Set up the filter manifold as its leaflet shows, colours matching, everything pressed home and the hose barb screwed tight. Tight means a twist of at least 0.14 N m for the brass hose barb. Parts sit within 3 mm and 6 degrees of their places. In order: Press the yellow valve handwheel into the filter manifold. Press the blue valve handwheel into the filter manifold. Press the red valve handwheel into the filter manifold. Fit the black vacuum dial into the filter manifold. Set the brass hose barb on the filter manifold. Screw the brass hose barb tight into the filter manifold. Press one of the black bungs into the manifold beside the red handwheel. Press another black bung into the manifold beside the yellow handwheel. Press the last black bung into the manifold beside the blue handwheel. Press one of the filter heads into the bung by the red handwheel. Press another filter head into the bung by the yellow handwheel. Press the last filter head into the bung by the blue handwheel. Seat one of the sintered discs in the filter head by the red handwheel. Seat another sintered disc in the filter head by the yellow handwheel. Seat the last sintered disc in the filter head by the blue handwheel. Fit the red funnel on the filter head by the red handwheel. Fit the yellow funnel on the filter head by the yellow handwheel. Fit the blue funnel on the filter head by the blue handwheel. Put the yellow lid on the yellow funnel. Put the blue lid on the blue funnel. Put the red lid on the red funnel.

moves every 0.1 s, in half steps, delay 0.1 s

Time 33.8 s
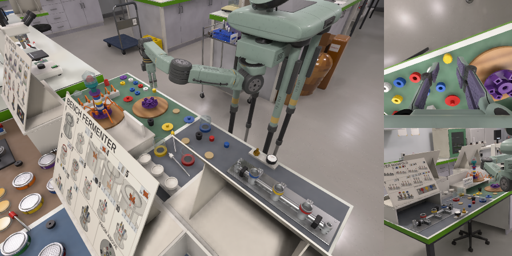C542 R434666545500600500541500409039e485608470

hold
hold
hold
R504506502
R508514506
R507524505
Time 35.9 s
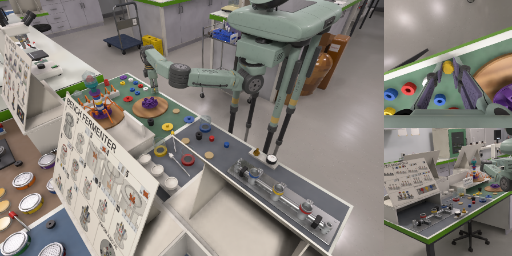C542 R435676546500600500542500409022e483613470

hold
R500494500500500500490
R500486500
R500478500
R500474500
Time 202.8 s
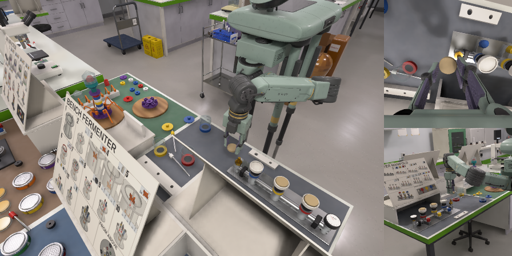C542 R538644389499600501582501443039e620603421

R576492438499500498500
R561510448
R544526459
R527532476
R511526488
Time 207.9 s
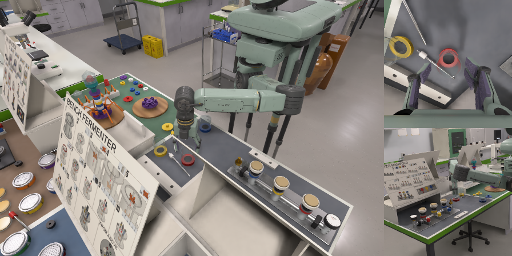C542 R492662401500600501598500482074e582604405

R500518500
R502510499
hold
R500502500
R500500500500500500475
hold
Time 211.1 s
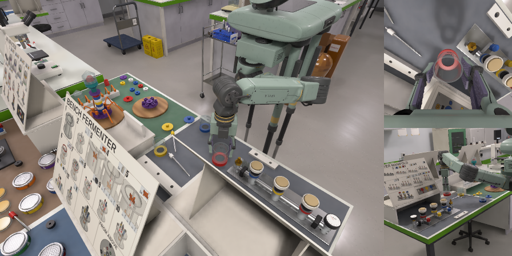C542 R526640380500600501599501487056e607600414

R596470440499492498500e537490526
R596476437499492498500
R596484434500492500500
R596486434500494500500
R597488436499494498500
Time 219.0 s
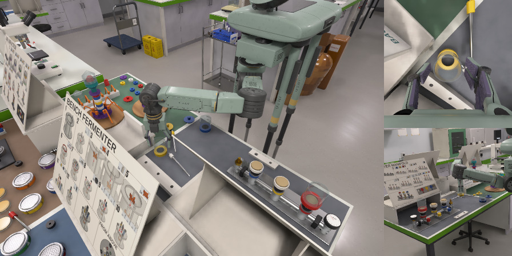C542 R461665415500600500600500499075e550607405

hold
R500500500500500500475
hold
hold
hold
hold
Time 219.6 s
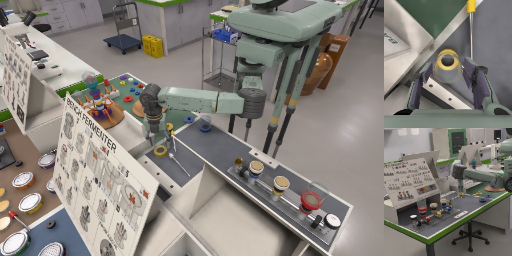C542 R461665415500600500600500499064e550607405

hold
hold
hold
R500494500500500500490
R500486500
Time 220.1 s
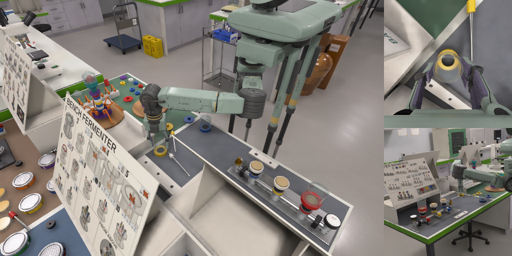C542 R460665415500600500600500499056e550607405

R498478501
R500474503
R500478503
R500488500
hold
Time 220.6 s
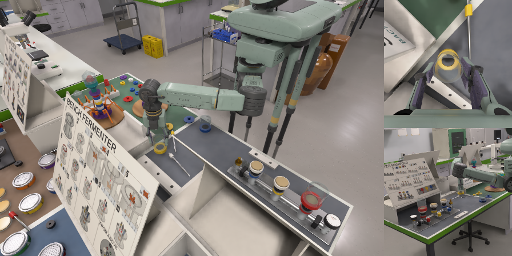C542 R460660415500600500600500499056e550605406

hold
hold
R515484493
R534468482
R558458470
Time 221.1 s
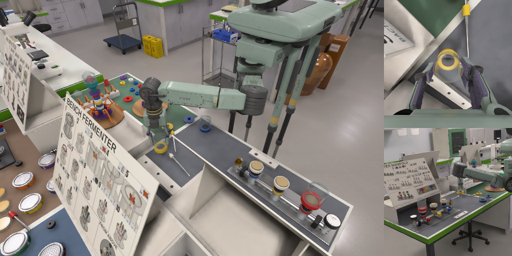C542 R462658414500600500600500499056e551604406

R578458460500502500500
R590462452502504499500
R598464449502506499500
R600464449502506499500
R599464450499506498500
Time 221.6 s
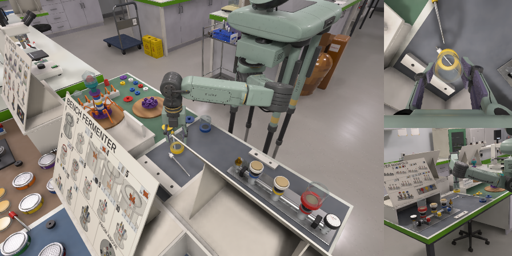C542 R484648403499600500600501496056e571601405

R596466450499508498500
R593468450500508497500
R595466448502510499500
R596466450500510500500
R600470449500510500500
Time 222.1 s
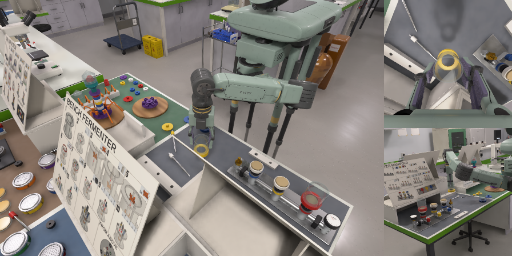C542 R511638389499600500599501488056e596601409

R602476451500508497500
R600482449500508497500
R599486447499510498500e559488534
R599488445500510500500e556476540
R601488446499508498500e548482536
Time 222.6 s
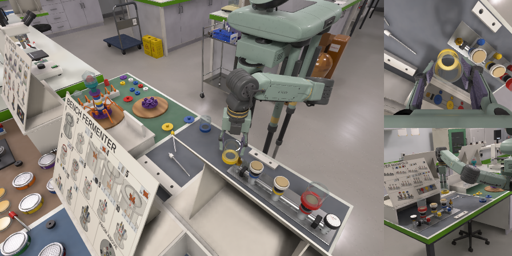C542 R535633376499600500598501480056e610602415

R599492447499506498500
R602494445499506498500
R601496446500506500500
R598500449
R585510456
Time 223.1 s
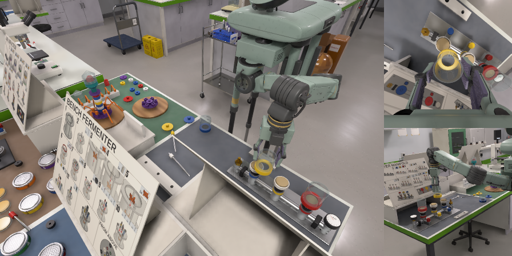C542 R561632362499600500597501474056e621602422

R569518464499502498500
R544522477
R524522488e510496510
R509514495e505488509
hold
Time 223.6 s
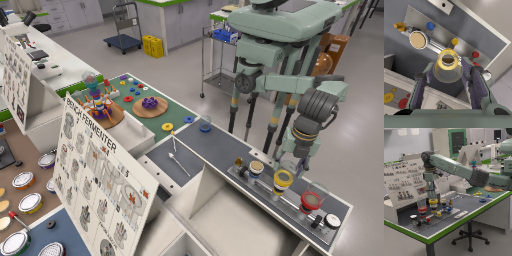C542 R574636356500600500596500473056e625604424

hold
hold
R500506500
R500514500
R499518498
R499516498
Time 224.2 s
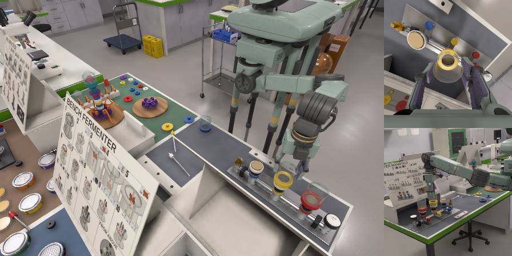C542 R574638355500600500596500473056e626604425

R498516501
R498518501
R500518500
R499516498
R499516498
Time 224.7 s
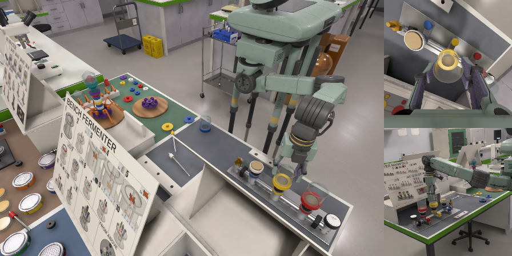C542 R574641356500600500596500474056e626606425

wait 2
R499510498
R499504498
R499502498
R499502498500500500515
R499502498500500500514
hold
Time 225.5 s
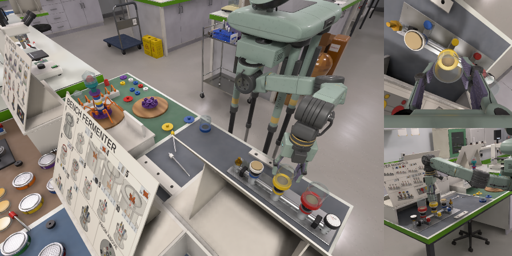C542 R574641356500600500596500474057e626606425

hold
hold
hold
R500498500
R500480500
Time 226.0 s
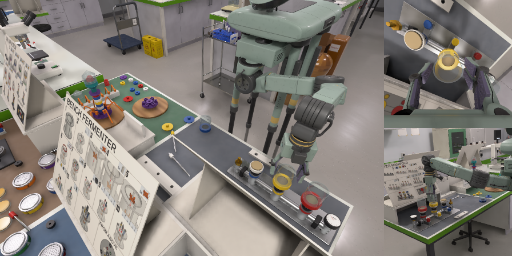C542 R574642355500600500596500474071e626606425

R498462501
R491456515
R482464535500500500504
R465474562
R449482583500502500500
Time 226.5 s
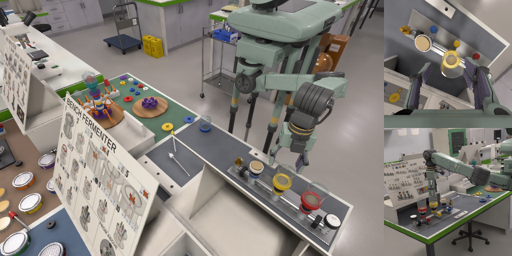C542 R572633360500600500596500474071e625602426

R441490595500504500500
R440494598501506502500
R442496599503508500500
R440496598503508500500e502482512
R438498597503510500500e495480507
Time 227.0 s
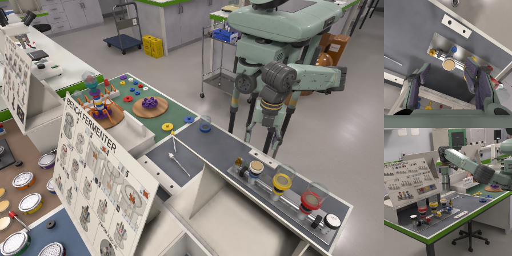C542 R557631385500600499595499469074e629599431

R436502599503510500500e490482500
R438510595501510502500e488488495
R436516596501512502500e484488490
R439524593503512500500e478494482
R439530593503510500500e467514463
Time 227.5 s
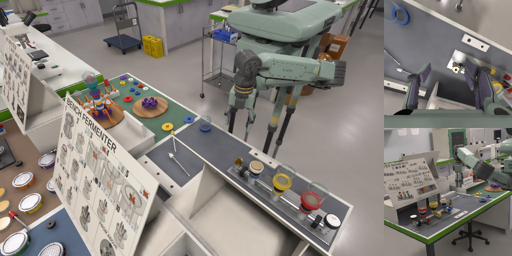C542 R541633410500600499592499460074e627594431

R441532592501510502500e462518456
R441534592501510502500e457502463
R442536594503510500500e449488469
R442538596503508500500e431504453
R442542594501506502500e421512448
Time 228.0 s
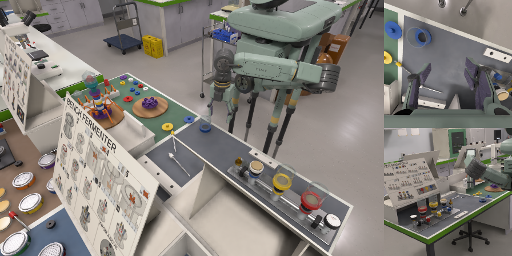C542 R526642434501600499588499453074e616594422

R446546588503506503500e413524444
R454548574e421518456
R464546558e433512469
R478540536e453520477
R487530519e467538475
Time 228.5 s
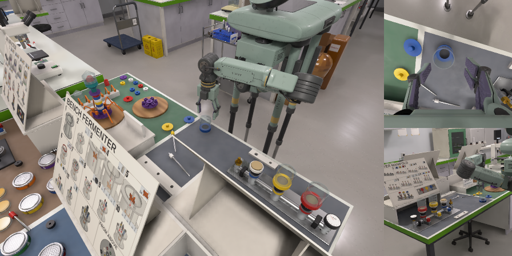C542 R515653453500600500587500450075e595596411

R494518505e482532484
hold
R500500500
hold
R500502500
R498518501
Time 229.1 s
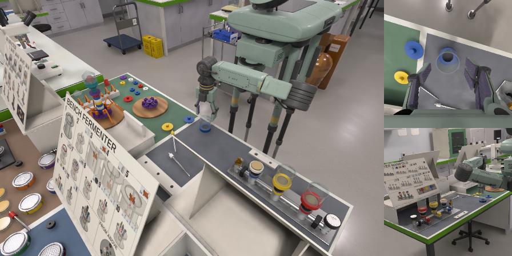C542 R514656454500600500587500450075e591602408

R498532501
R500536503
R500532503
R498522501
R500514500
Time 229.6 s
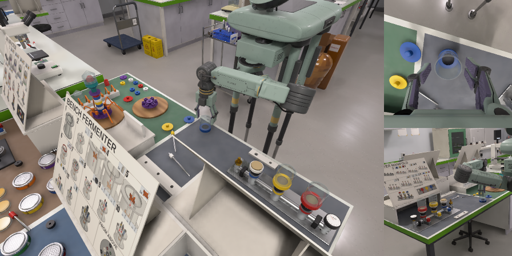C542 R513663454500600500587500450075e590604407

R500506500
hold
hold
R500500500500500500475
hold
hold
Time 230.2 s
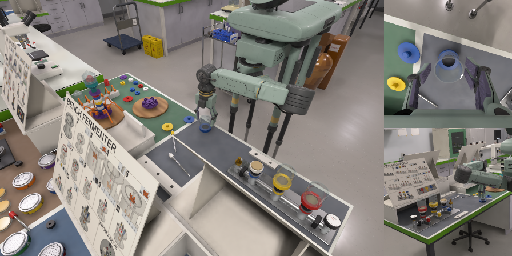C542 R513665454500600500587501450074e590605406

hold
hold
hold
hold
hold
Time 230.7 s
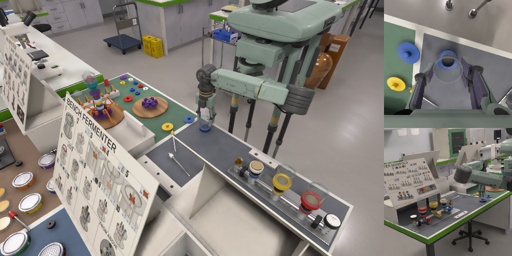C542 R513665454500600500587500450056e590605406

R500496500500500500490
R500486500
R501478502
R501474502
R501480502
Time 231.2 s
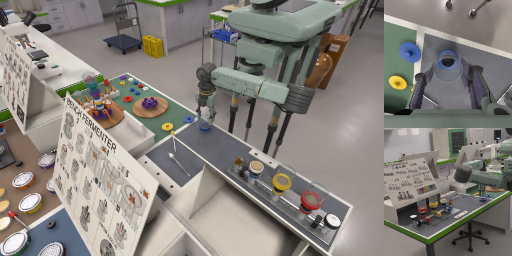C542 R513663455500600500587501450056e590604407

R500490500
hold
R500500500
hold
R502490493
R508474481
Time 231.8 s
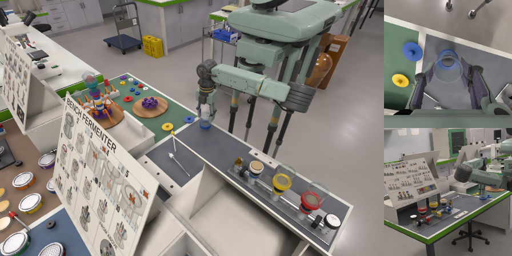C542 R514660455500600500587500450056e590603407

R521456459
R533446437499502498500
R542440419
R546440414499502498500e575494535
R548444410500504500500e575480545
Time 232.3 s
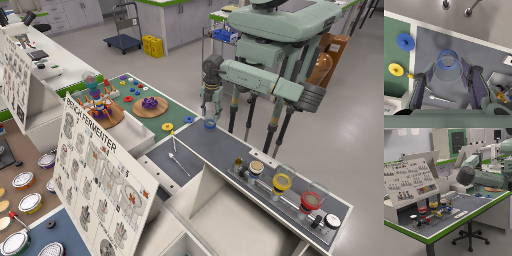C542 R520649442500600500586501449056e602606410

R551448407499504498500e568472548
R552454403499504498500e559478544
R552462403499504498500e548474543
R553468400499504498500e540478540
R550476400497504500500e527494524
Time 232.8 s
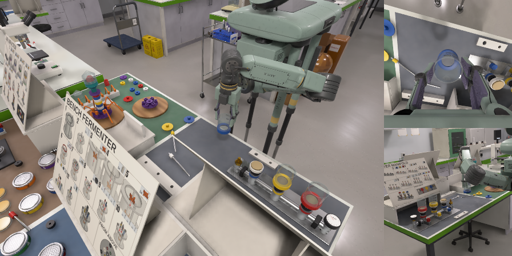C542 R533636418500600501584501446056e619601421

R551482399497504500500e519506513
R553488395499504498500e515488519
R555494396499504498500e510486515
R553496400e505500503
R551504407497502500500e503514495
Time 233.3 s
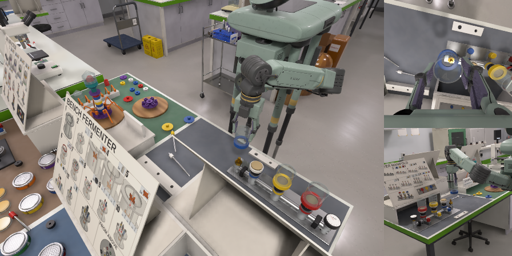C542 R546631392500600501582501443056e625599426

R545514422
R533522442
R518526465
R507522484
hold
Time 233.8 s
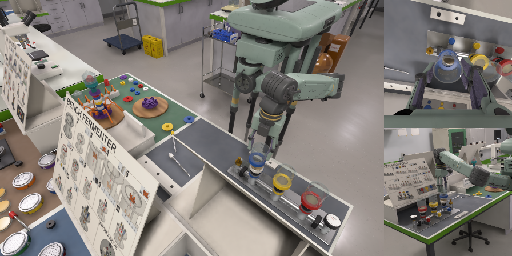C542 R557635374500600501582501442056e625603425

hold
hold
R499500498
hold
R499506498
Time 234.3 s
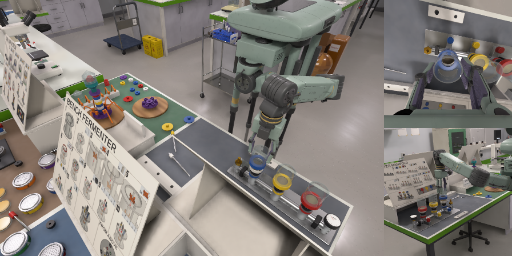C542 R557636373500600500582500442056e626604425

R500512500
R500514500
R500514500
R500516500
R500518500
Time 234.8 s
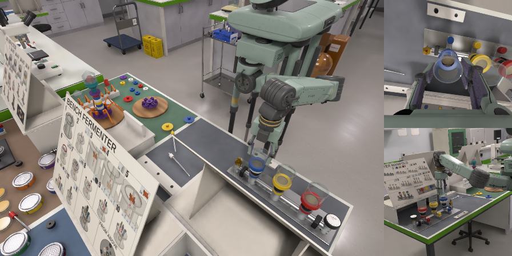C542 R557639373500600500582500442056e626605425

R500516500
R500514500
hold
hold
R500506500
R500502500
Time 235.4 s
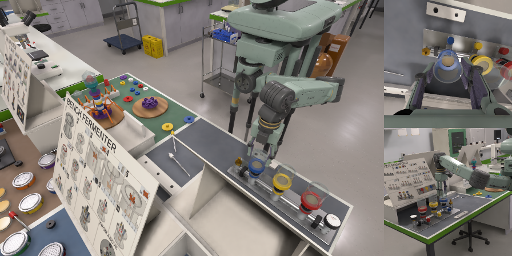C542 R557641373500600500582500442056e626606424

hold
R500502500500500500515
hold
hold
hold
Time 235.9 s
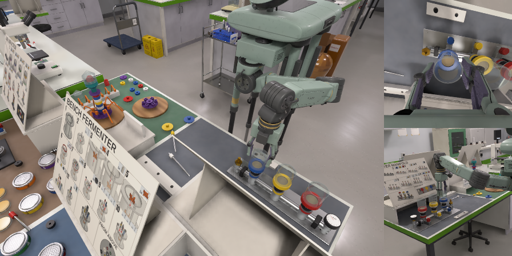C542 R557641373500600500582500442063e627606425

R500496500
R499480498
R496462501
R486458514500498500500
R470464530500494500500
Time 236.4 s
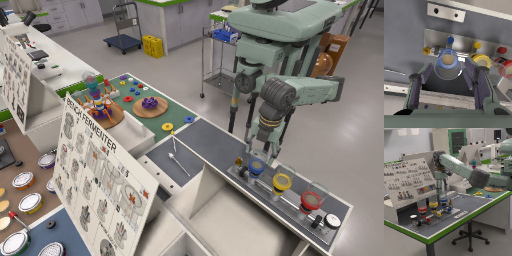C542 R556637373500600500582500442071e626605424

R447476549500488500500
R428486567500480500460e477466498
R417494575500476500500e471464496
R416500577500476500500e465466492
R414506575501476502500e458486477
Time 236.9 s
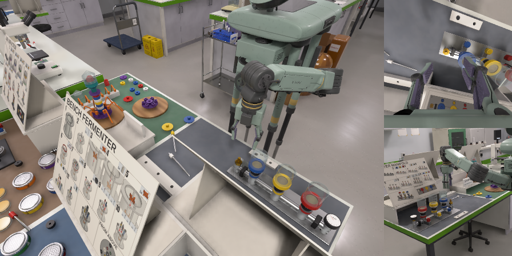C542 R542632387500600499589500454063e620597424

R416510571501476502500e453500468
R418512570501476502500e448494471
R416512574501476502500e442478480
R417514575501476502500e437486477
R419518574501476502500e431500469
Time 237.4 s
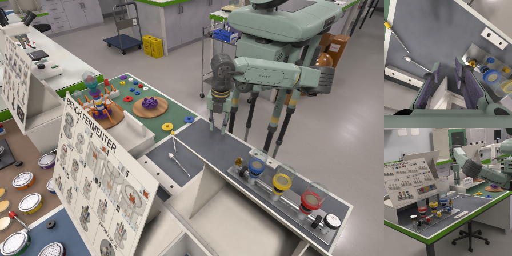C542 R520634406500600499597500474031e608592418

R419526574501476502500e423514462
R420532576501476502500e417514465
R420536573501476502500e414520467
R420538570501474502500e406522471
R422540569500474500500e405516479
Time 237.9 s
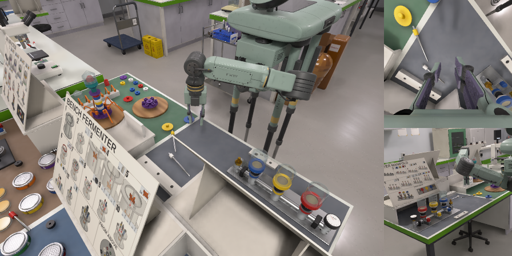C542 R499641426500600500600500495031e587594410

R424538568500476500500e404522483
R424538568501476502500e403520492
R422542566501476502500
R425544564500476503500e406516505
R431548561500478503500e406538502
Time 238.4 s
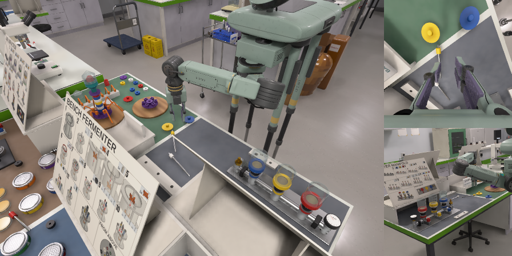C542 R479651444501600500598499518031e561598407

R439550552500480503500
R454546538500482503500
R473536524
R487530513501496502500
R495516504
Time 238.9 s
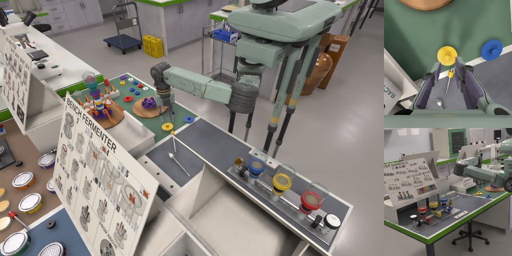C542 R465663456500600500594500534031e542604409

hold
hold
R500500500
hold
R500510500
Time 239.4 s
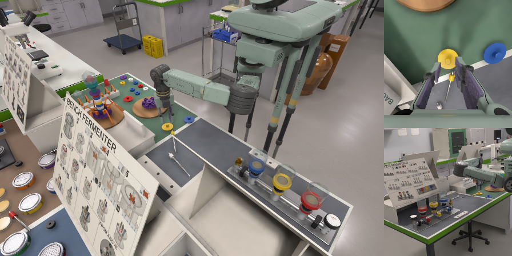C542 R465665457500600500594500534031e541605409

R500524500
R500534500
R500532500
R500526500
R501518502
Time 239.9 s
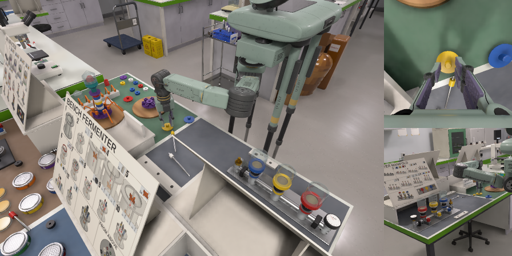C542 R465672457500600500594500534031e541608408

R501512502
hold
hold
R500500500500500500477
hold
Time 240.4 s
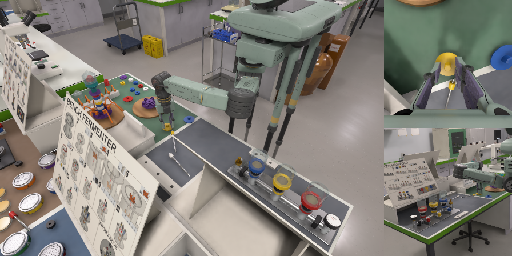C542 R465674457500600500594500534031e541609408

hold
hold
hold
hold
hold
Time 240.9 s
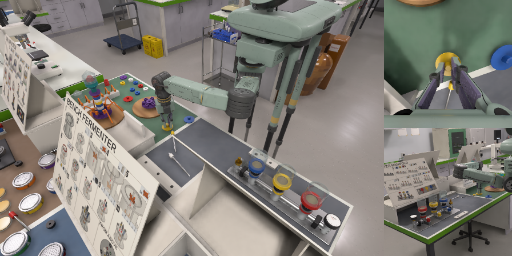C542 R465674457500600500594500534014e541609408

hold
R500498500
R500490500
R500480500
R498474501
R498474501
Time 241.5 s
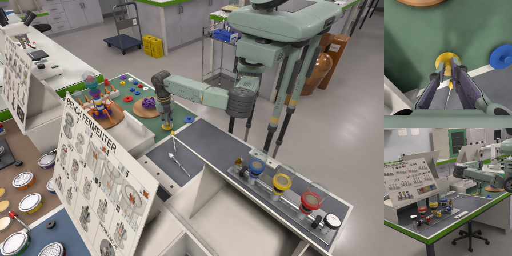C542 R465672457500600500594500534014e541608408

R498482501
hold
hold
hold
R512484490500502500500
